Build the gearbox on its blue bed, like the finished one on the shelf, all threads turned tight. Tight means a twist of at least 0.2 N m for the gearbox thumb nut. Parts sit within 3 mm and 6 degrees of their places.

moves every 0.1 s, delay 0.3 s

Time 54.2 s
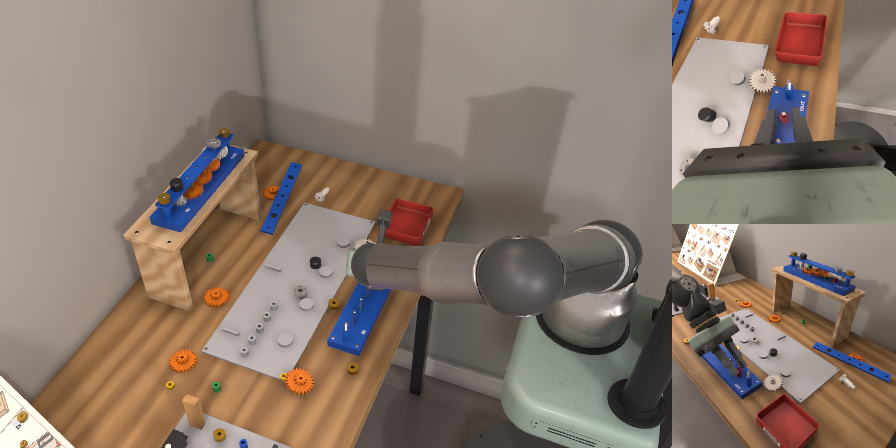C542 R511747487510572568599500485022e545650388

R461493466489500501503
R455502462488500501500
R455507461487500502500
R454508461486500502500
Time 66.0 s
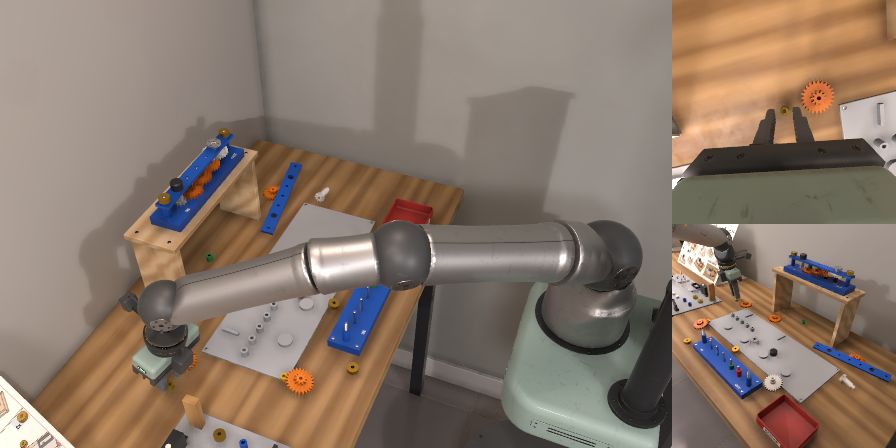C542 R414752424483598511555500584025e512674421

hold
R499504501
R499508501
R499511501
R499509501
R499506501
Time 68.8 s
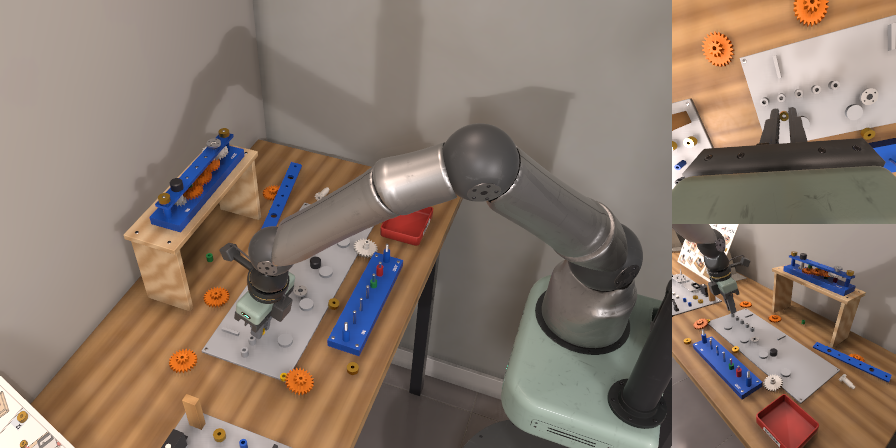C542 R457745446481598511553501585013e538632424

R555492531
R554494530
R545501525
R533507518
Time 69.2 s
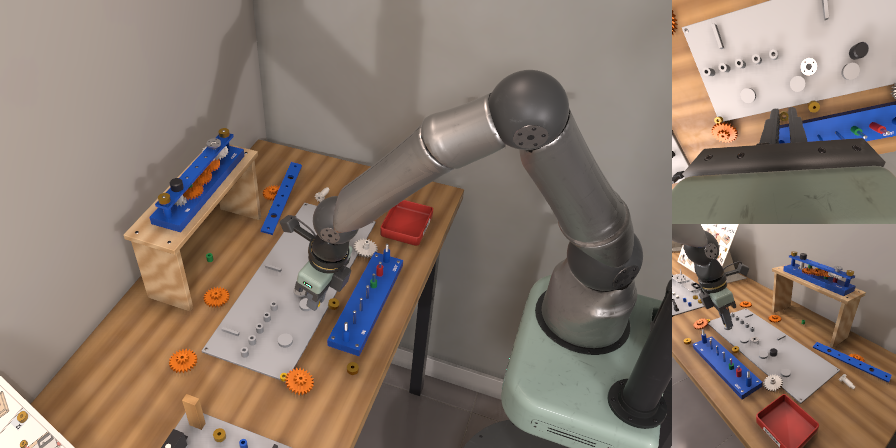C542 R485741461482598510552501586013e557617436

R518509510
R506507503
R500504501
hold
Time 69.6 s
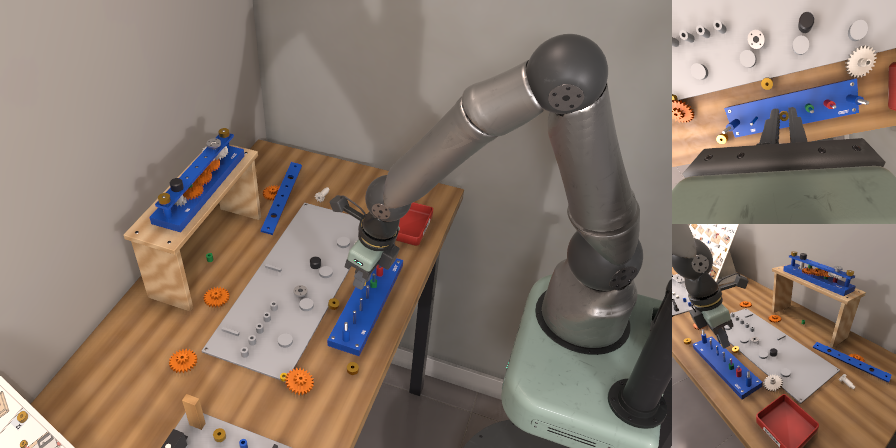C542 R502741470482598510552501586012e564613441

R499500500
R499500500500499500500
R500500500
R500500500500500500500
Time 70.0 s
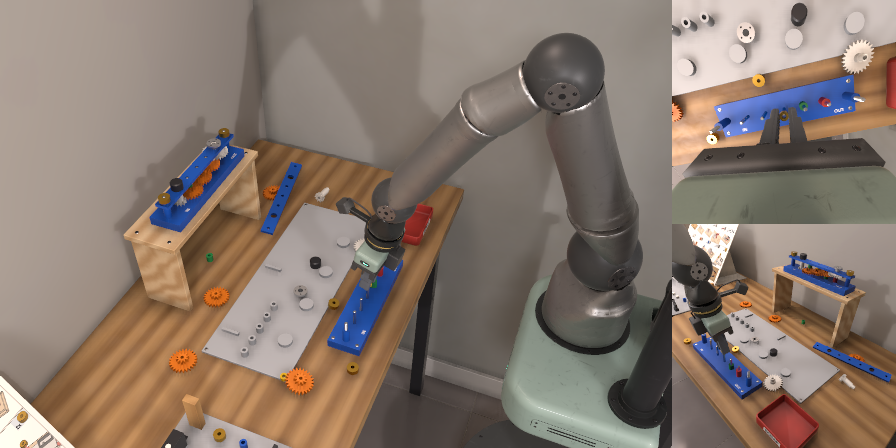C542 R504743471482598510552500586012e563613442

hold
hold
R500500500500499500500
R500501500500498500500
R500502500500494500500
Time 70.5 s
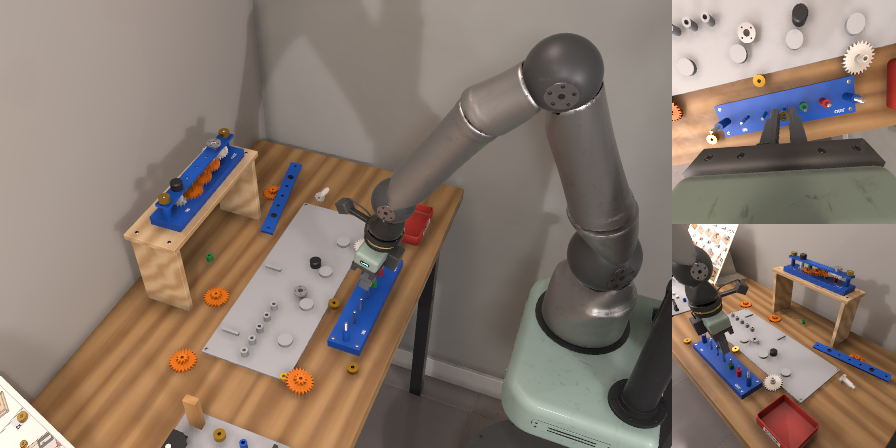C542 R503743471482598510551500586012e563613442

R500503499500489500500
R500503500500486500500
R500503500500485500500
R500504500500488500500
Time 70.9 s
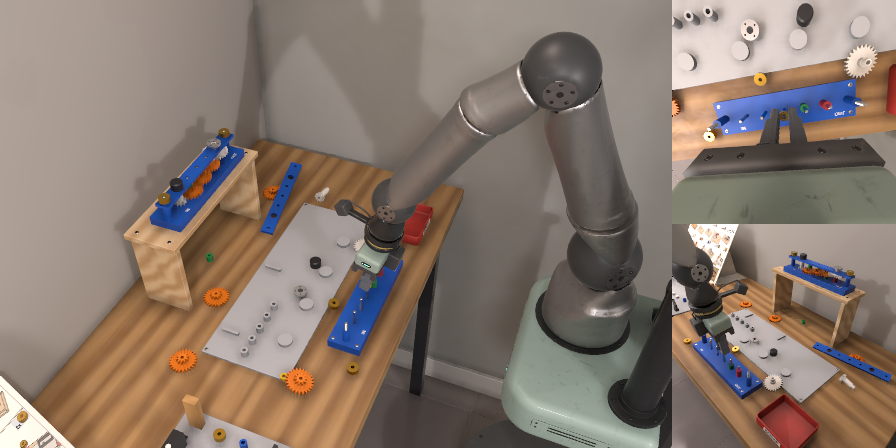C542 R503744471482598509545500589012e563613443

R500504500
R500505500
R500505500
R500505500
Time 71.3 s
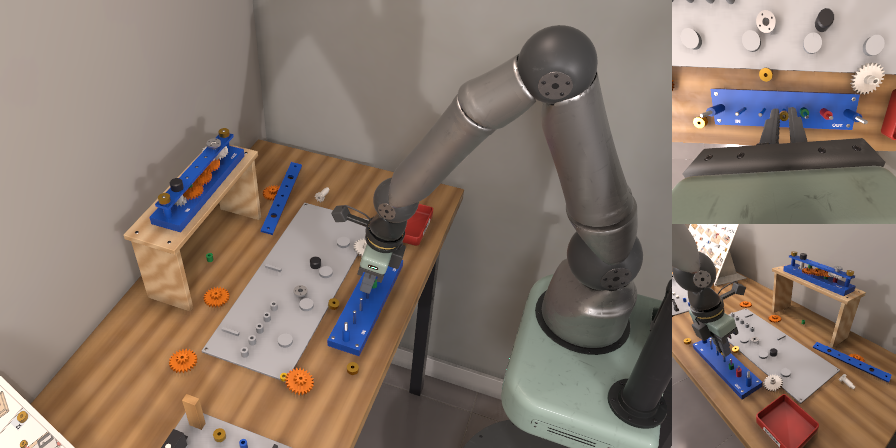C542 R503745471480598506527500596012e563614447

R500505500
R500505500
R500504500
R500504500
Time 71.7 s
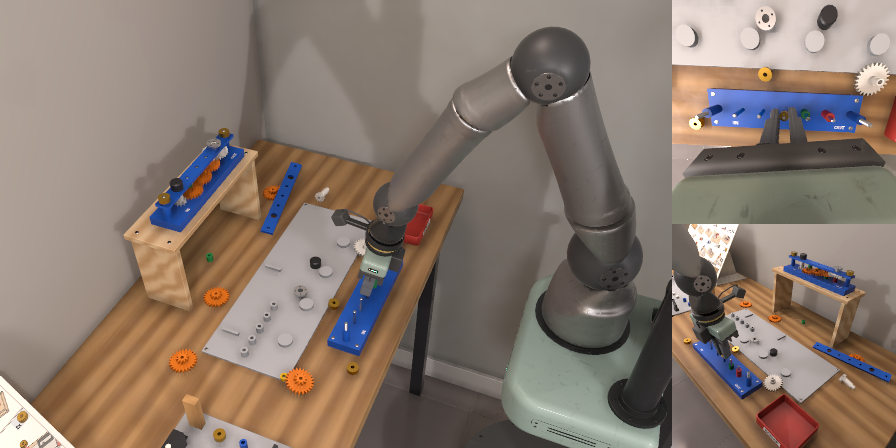C542 R503748471480598506527500596012e560615448

R500505500
R500505500
R500505500
R500505500
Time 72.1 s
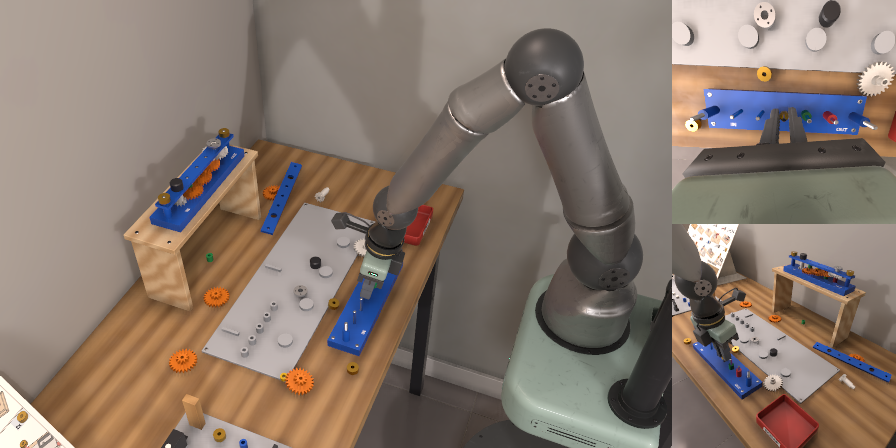C542 R503750471480598506527500596012e559615449

R500505500
R500503500
hold
R501500500500500500510
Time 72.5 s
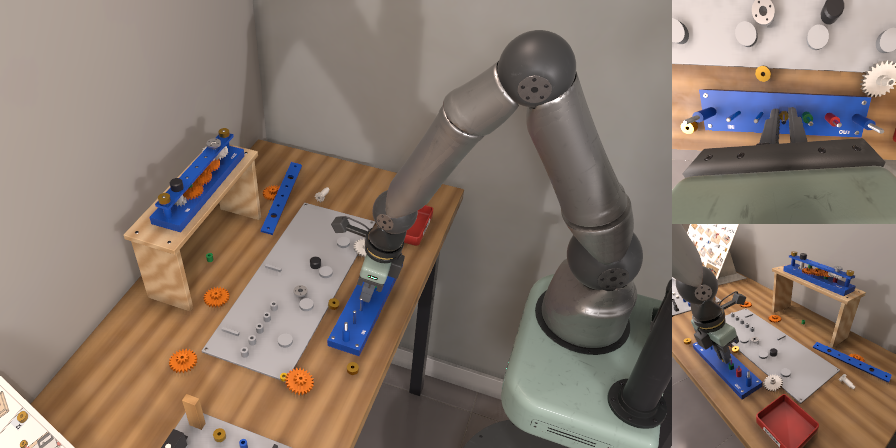C542 R503752471480598506527500596012e557616450

hold
R500500500
hold
hold
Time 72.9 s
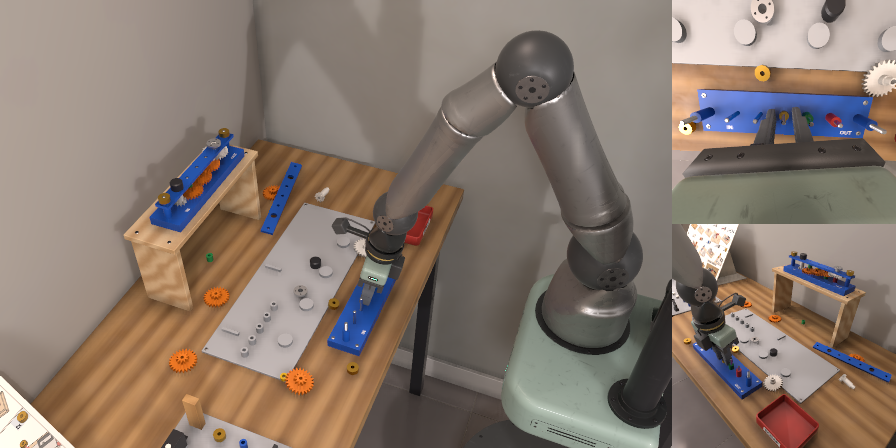C542 R503752471480598506527500596022e556617450

hold
R500493500
R500484500
R500473501
R498466506499503500500
R494465520496512500500e520493498
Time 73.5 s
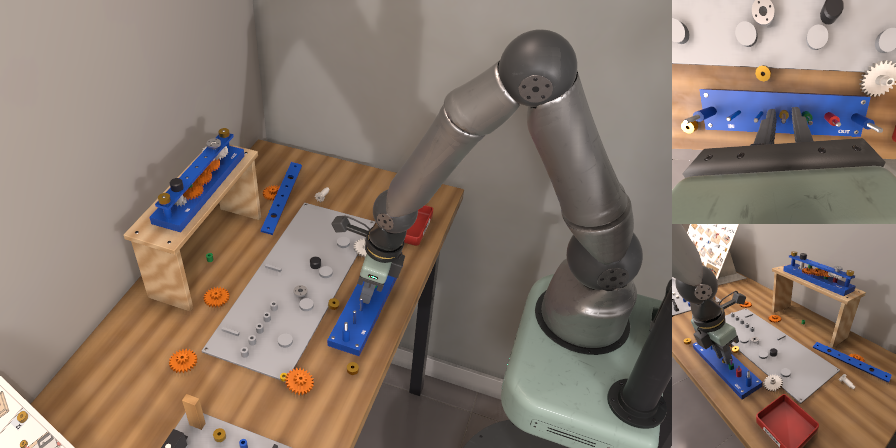C542 R503750471480598506527500596022e557616450

R490470536493521499500
R487485547491527498500
R487500553491531498500
R486508555491532498500
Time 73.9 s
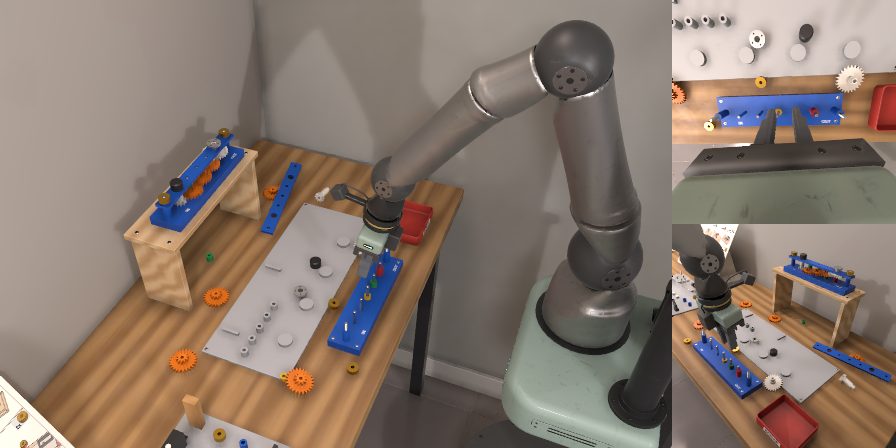C542 R501734480481598503544505590022e568612448

R486508555492532498500
R486508554492532497500
R486508554492532496500
R486508555492532496500
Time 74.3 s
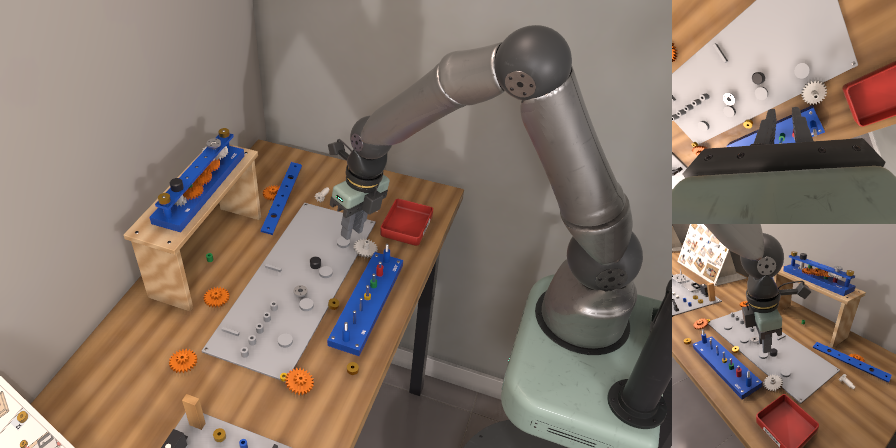C542 R496735501485599498577513562022e557617454

R485508555493532496500
R486508554493532496500
R486508553493531495500
R487510551494530495500
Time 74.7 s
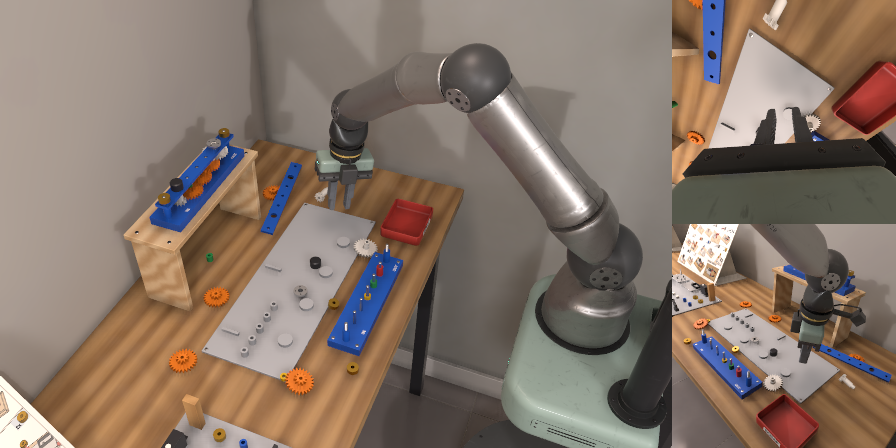C542 R490739525489599492598512516022e541629466

R488513545495527495500
R491515530497518497500
R495516516499510498500
R497509505
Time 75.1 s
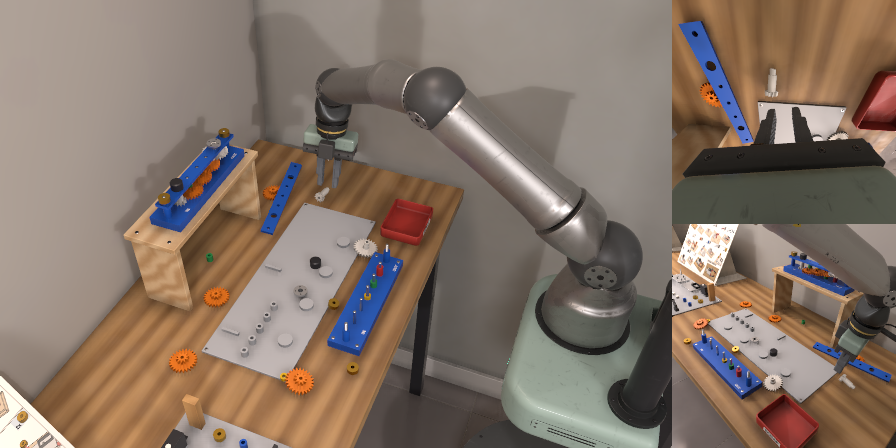C542 R484743548492599486595503469022e530647481

hold
R500500500
hold
hold
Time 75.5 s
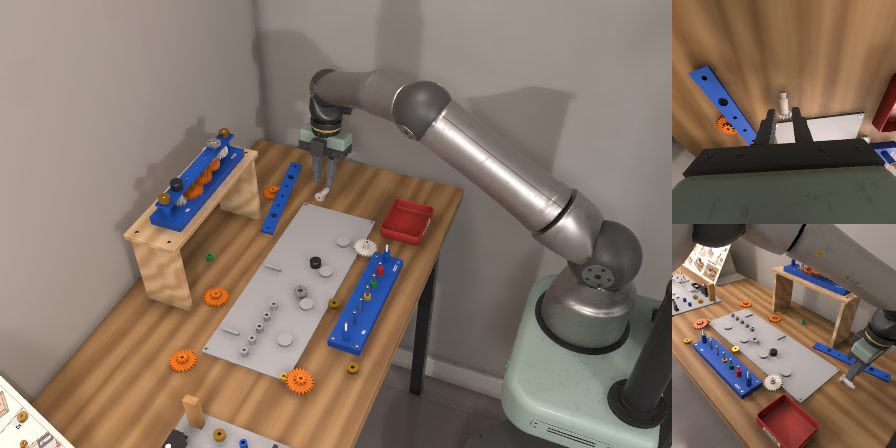C542 R482748554493599485590499456022e527658489

hold
hold
R500504499499501500500
R500508498
R500511498
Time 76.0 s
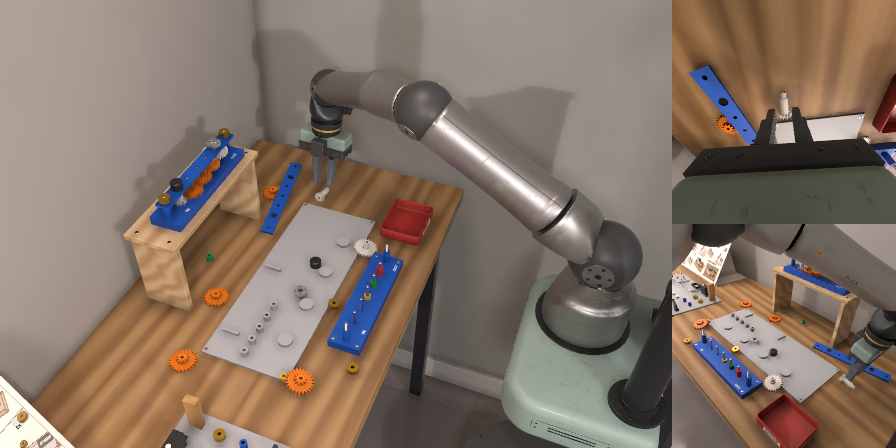C542 R482748554493599485590500456022e527658489

R499513498e496506497
R499514499e495508498
R499513499
R500508499500500501500
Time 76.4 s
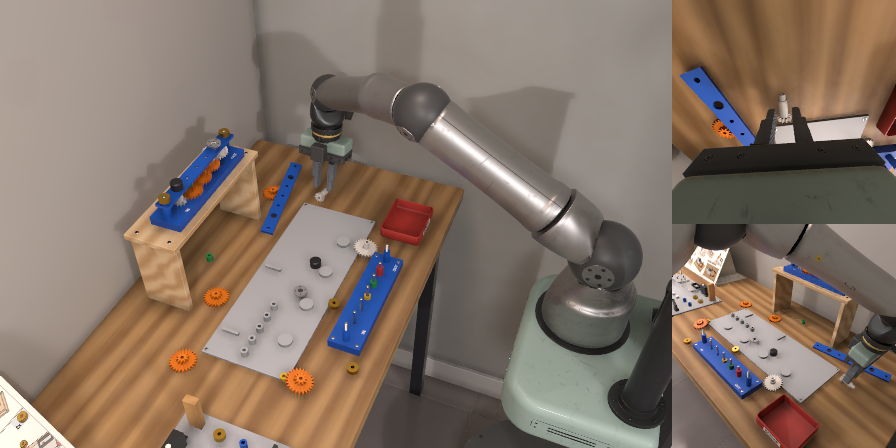C542 R482752554493599485589499455022e526659490

hold
hold
hold
R500500500500500500477
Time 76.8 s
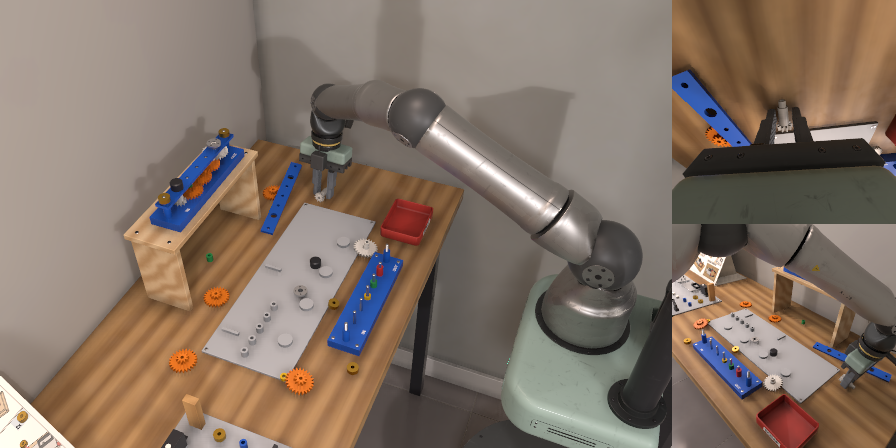C542 R482756553492598485589500455022e525661489

hold
hold
hold
hold
hold
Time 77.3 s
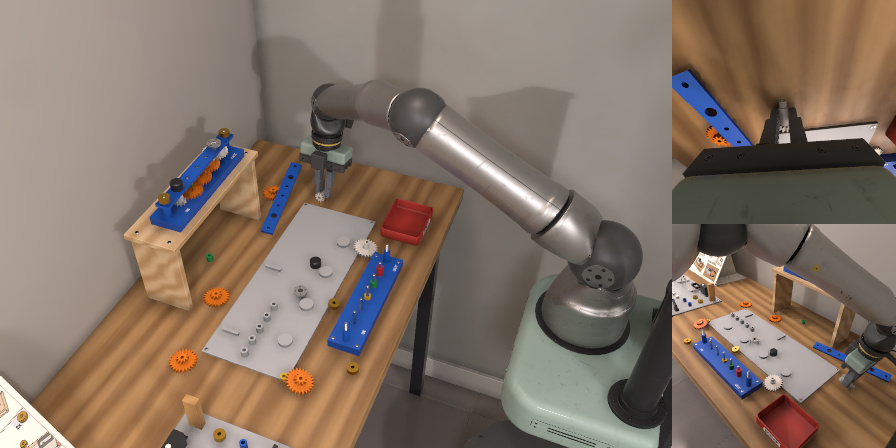C542 R482756553492598485589500455013e525661489

R500497500
R499493498
R495488486
R490485471500499500500
R485488456
R483494447500498499500
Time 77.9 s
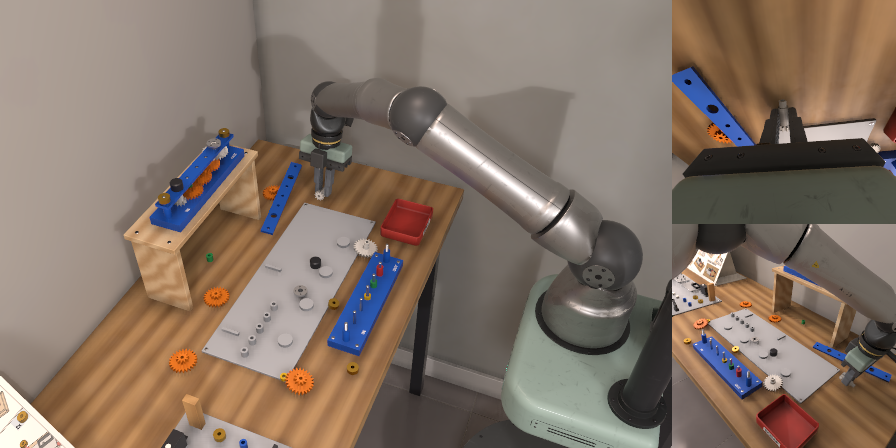C542 R481754552492598485589500455013e525660489

R482497443
R481498443500498500500e496487463
R481498444499498500500e497490464
R482500445499498500500
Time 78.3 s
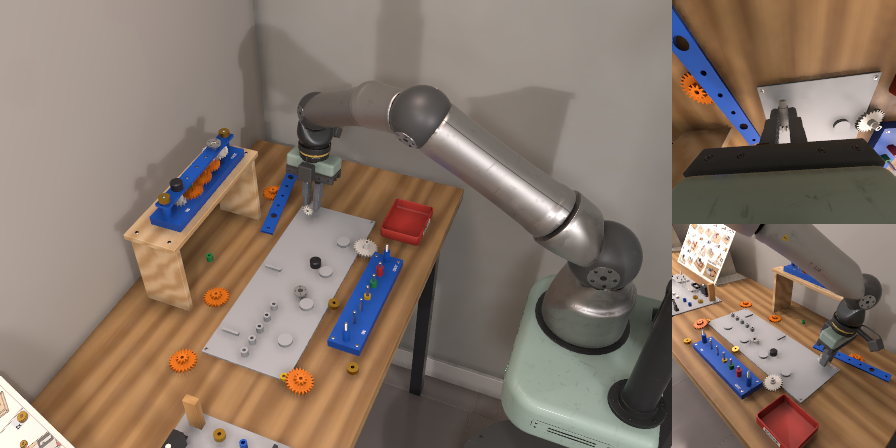C542 R474750532493599485590500457013e524652476

R485506455
R489510467500499500500
R494510483
R498506494
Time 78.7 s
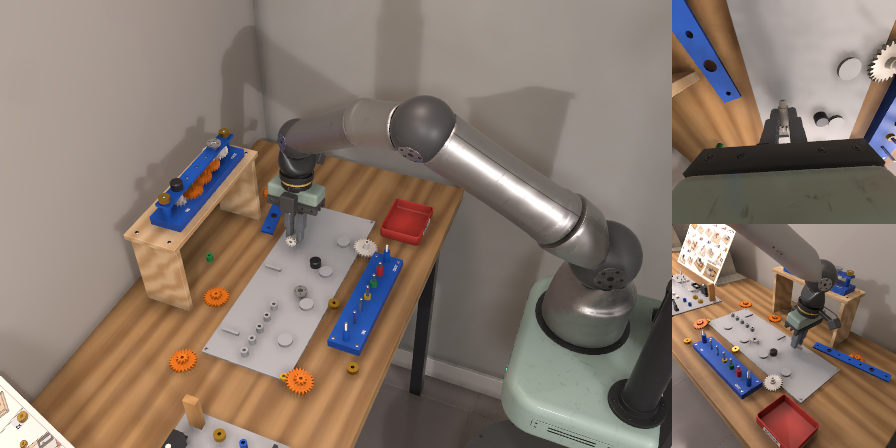C542 R465751505493598484592500460013e523647458

hold
hold
hold
R500501500
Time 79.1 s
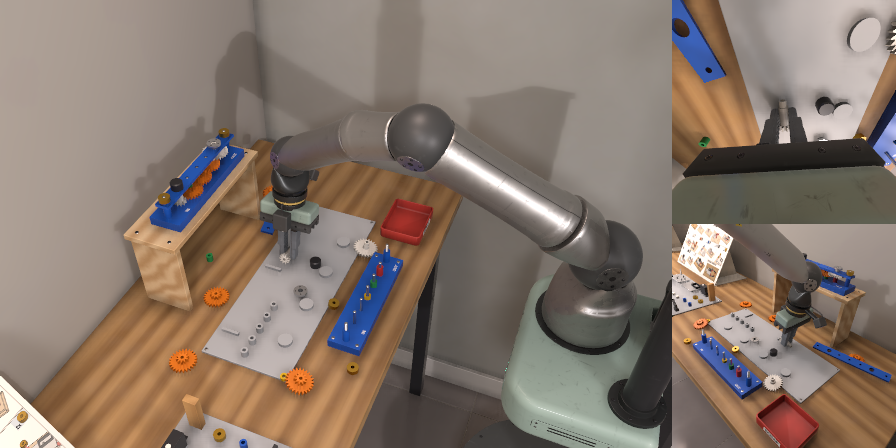C542 R464754501493598484592500460013e522648456

R500503500
R500504500
R500503500
R500502500
hold
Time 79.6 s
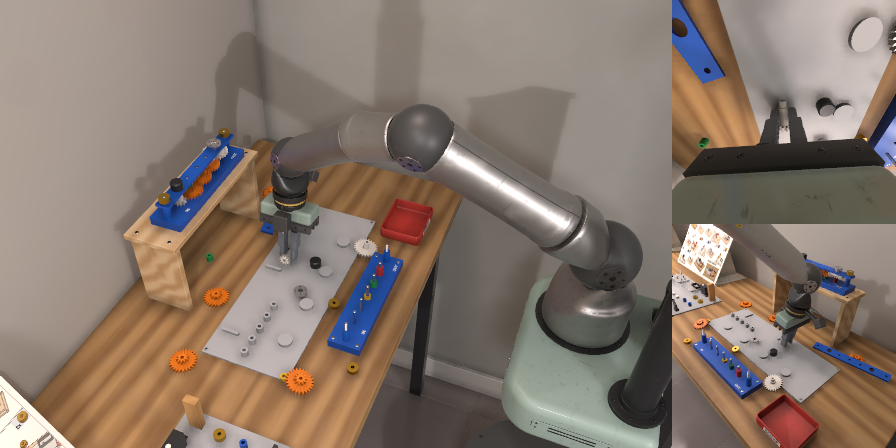C542 R464754501493598484592500460013e522648456

R500500500500500500510
hold
hold
hold
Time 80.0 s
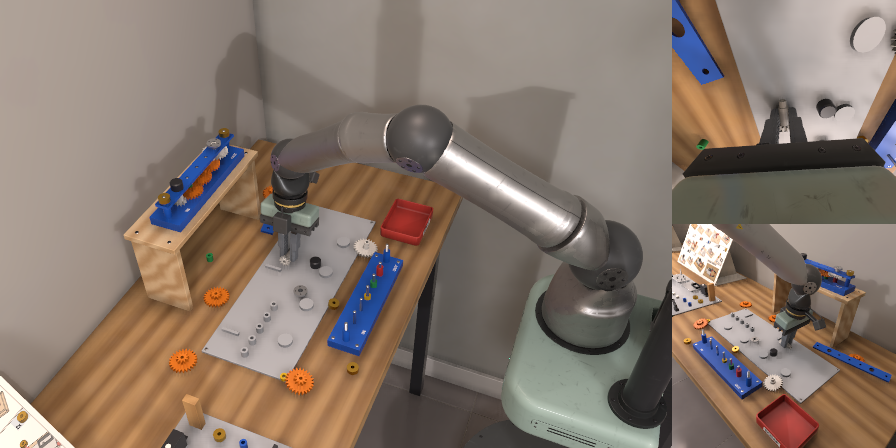C542 R464755501493598484592500460017e521648456

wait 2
R500493501
R500486501499500500500
R501482502494500503500
R502483504488500506500
R503488506482500507500
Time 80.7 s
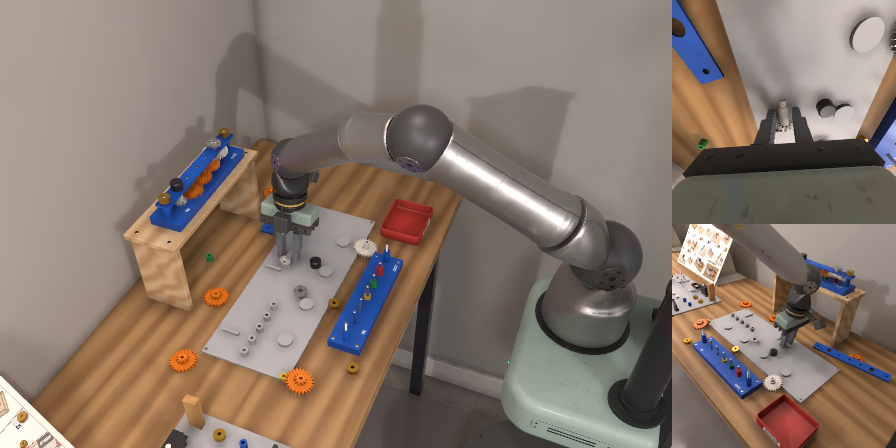C542 R464754501493598484592500460023e522648456

R502493506478500509500
R503495507477500510500
R504495507476500510500e505515541
R503495507476500510500
